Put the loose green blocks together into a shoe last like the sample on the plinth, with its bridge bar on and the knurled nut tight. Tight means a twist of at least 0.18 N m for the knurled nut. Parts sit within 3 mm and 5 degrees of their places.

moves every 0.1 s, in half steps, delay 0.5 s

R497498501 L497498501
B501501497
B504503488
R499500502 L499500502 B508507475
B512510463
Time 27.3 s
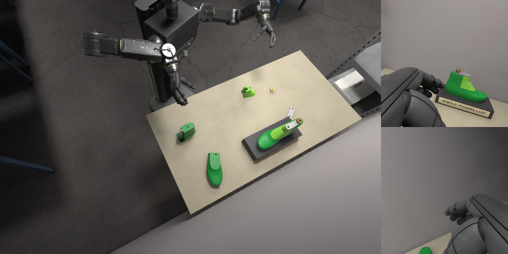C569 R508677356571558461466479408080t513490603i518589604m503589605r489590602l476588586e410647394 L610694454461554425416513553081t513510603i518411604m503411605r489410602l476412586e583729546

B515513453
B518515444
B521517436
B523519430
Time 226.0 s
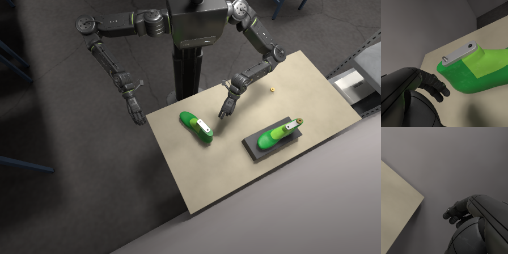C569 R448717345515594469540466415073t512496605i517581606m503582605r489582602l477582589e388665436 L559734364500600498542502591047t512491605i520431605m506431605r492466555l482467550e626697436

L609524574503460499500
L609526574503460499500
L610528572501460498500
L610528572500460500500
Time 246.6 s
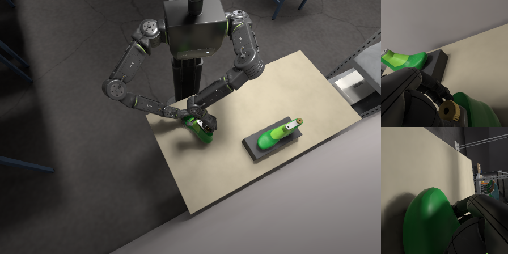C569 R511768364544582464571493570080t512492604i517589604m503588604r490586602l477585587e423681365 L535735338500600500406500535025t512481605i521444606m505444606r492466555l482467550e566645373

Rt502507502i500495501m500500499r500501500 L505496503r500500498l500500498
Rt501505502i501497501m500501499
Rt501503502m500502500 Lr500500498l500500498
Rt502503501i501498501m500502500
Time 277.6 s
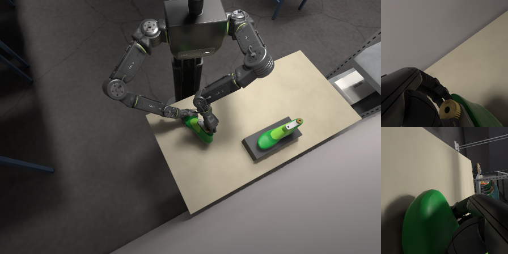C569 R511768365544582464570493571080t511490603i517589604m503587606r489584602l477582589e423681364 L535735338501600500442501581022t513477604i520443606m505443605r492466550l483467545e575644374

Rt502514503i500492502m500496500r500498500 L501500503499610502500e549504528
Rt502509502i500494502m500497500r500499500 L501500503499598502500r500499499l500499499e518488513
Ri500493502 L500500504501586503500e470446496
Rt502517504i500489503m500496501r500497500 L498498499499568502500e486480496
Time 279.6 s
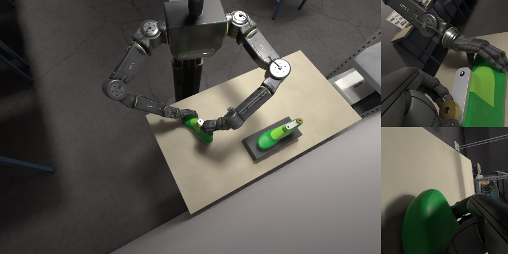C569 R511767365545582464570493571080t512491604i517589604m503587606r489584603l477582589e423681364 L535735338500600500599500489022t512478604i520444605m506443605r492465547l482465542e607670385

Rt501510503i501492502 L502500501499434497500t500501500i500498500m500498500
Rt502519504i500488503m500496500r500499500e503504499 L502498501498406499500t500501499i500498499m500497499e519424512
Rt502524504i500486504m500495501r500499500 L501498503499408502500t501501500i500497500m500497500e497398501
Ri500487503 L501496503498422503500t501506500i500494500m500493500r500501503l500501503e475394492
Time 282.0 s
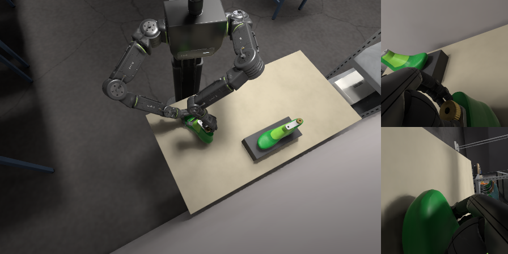C569 R511768365545582464570493571080t511491604i517589604m503587606r489584603l477582589e423681364 L536735338500600499406501534025t512480605i521443607m506442607r492466555l482467550e566645373

Rt504514503 Lr500500498
Rt504519504i500487504m501496501 Lt503473489r500500498l500500498
Rt504522504i500486504m501495501r500498500 L498498503r500500498l500500498
Rr500497500
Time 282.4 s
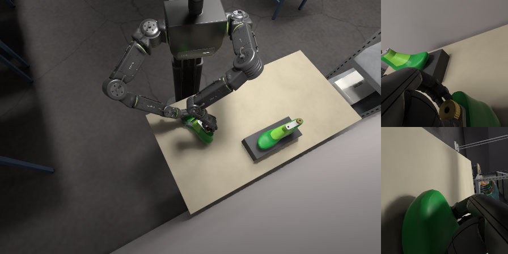C569 R511768365545582464570493571080t511491603i517589604m503586606r489583603l477582589e423681364 L535735338501600499406501534022t513477604i521443605m505442605r492466552l483467547e565645373

Rt504521504 Lt504474490i497516495m499513495r500500498l500500498
Ri500488503m500494500 L501498503r500499498l500499498
Lt505473489m499514494
Rt503517503i500491502m500496500r500497501 L501498503502502501500i497517494
Rt503512503i500493502m500498500 L501498503502532501500r500499499e528502501
Rr500498500 L500498500500572500500e555500503
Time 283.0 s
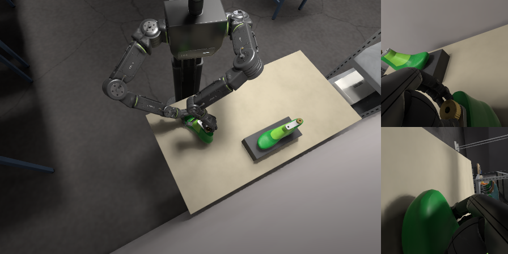C569 R511767365545582464570493571080t512491604i517588605m503587606r489583602l477582589e423681364 L535735338501600499406501534022t512477604i521443606m506443605r492466549l482466544e565645373

Rt503518504i500488504m500496501 L500498500500602500500
Rt503520504 L501498503500616500500
Rt503519504i500489503r501497501 L500498504502620501500e606506518
Rt503513503i500493502m500496500 L501498506502620501500e628532525
Rt502510502i501495501m500497500r501498501 L502500504499618502500t500473489m500512495r499499500e628538532
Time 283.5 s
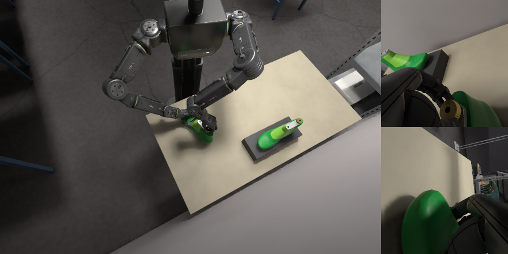C569 R511768365545582464570493571080t512491604i517589604m503586605r489583603l477582589e423681364 L535735338501600500408501538022t513477604i521443606m505443605r492465548l482465543e566645373

Rt502509502r500499500 L503500502499618502500e611528537
Rt502514503i501490503 L502500504500620500500e597524541
Ri500492502 L501500506500620500500e576512537
Rt501511503i501494502m500499501 L502500504500608500500e555508529
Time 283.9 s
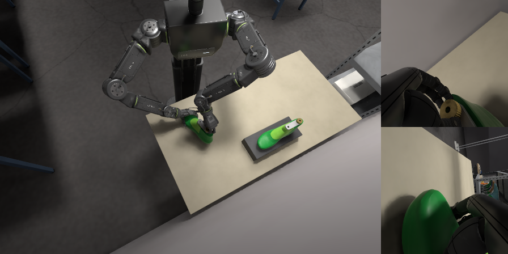C569 R511767365545582464570493571080t512491604i516588604m503587606r489583602l477582589e423681364 L535735338501600500450500587022t515477604i521443606m505444605r492465547l482465543e579644375

Rt501508502i501496501 L501500503501594503500e526494516
Rt502507502i501496501m501500500 L499502506502582504500
Rt502513503i501492502m501497500 L499500502501568503500e474464493
Rt502521504i500487503m500495500r500498500 L499498497499554502500e504512500
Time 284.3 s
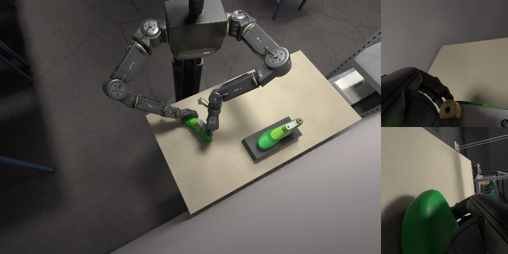C569 R511768365545582464570493571080t512490603i516589604m503586605r489583603l477582589e423681365 L535735338501600500520500598022t515477604i521443605m505443605r491464547l482465543e599649381

Rt502526504i500485504m500494501 L498498499499544502500
Rt503522504i501489503m500495500r501497500 L499500502499542502500e542586512
Rt503515503i501493502m500497500 L501500503500542500500e537592513
Rt502510502i501495501m500499500r500498500 L502500504500542500500
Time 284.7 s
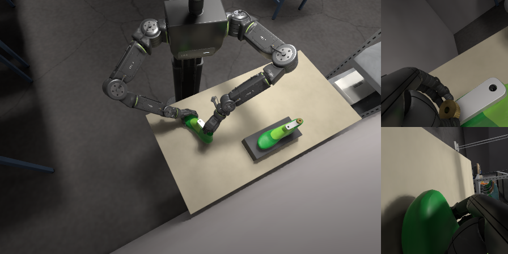C569 R511768365545582464570493571080t511490603i517589604m503587606r489583602l477582589e423681365 L535735339501600500573499569021t513477604i521443605m505443605r491464547l482465543e605647384

Rt502513503i501494502m500498500 L501500503500560500500
Rt502517504i501492503m500497501r500498501 L501500503500586500500
Rt502512503i501494502m500498500 L500500504501580503500
Rt502510503i501494502 L500498504501550503500
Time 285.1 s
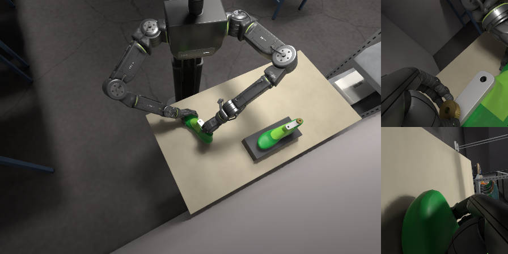C569 R511767365545582464570493571080t511491604i516588605m503586606r489583602l477582589e423681365 L535735338501600500590499544021t513477604i521444605m505443605r491464547l482465543e607652385

Rt502512503i501493502m500496500r500498500
Rt502516503i500489503m500495501
Rt503519504i500490503m500495501r500497501
R501498503t503517504r500496501 L501498503500500500500t500473489i496517494m500512496
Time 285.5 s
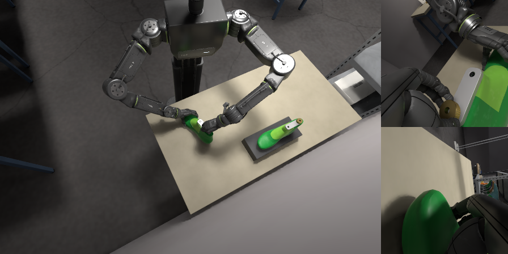C569 R511767365545582464570493571080t511491604i516588604m503587605r489583602l477582589e423681365 L535735338501600500600499503021t514477604i521444605m505443605r491464547l482465543e608668385

hold
Rr500497500
hold
L501498503
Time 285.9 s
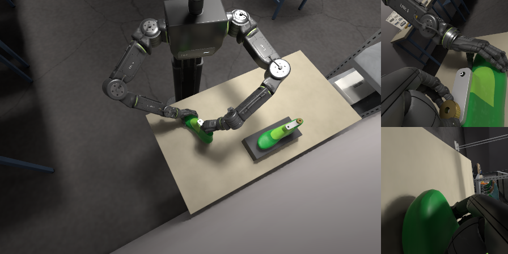C569 R511768365544582464570493571080t511491604i516588604m503587605r489584602l477582589e423681365 L535735338500600500599500489021t514477604i521444605m505443605r491464547l482465543e607670384

Rt502512503i501493502m500497500 Lt501482494i499511497m500508497
Rt501510502i501495501m500498500 L499500502498502499500t500496499i500503499m500502499
Rt501509502r501499500 Lt500501500i500499500m500499500
Ri501494502 Lt500501500i499498500m500498500
Rt502513503r500499500 L500500504500490500500t500501500i499498500m500498500
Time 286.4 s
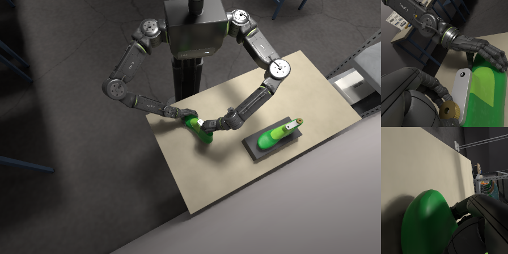C569 R511767365544582464570493571080t512491604i516588604m503586606r489582602l477582589e423681365 L535735338500600500599500489022t513477604i520443605m504443605r491464547l482465543e607670385

Rt502511503i501496501m500499500 L499500502500460500500t500501500i500497500m500497500
Rt502508502i501497501m501500500 L501500503500432500500t500506500i500493500m500494500r500500501l500500501
Rt502506502i501497501 L501500503500414500500t500506500i501495500m501495500r500501504l501502502e519436507
Rt502509503i501494502 L501498503497410501500r500501503l500501504
Rt502515503i501492502m500498500 L500498504499414502500t500501500r500501505l500501503e495434497
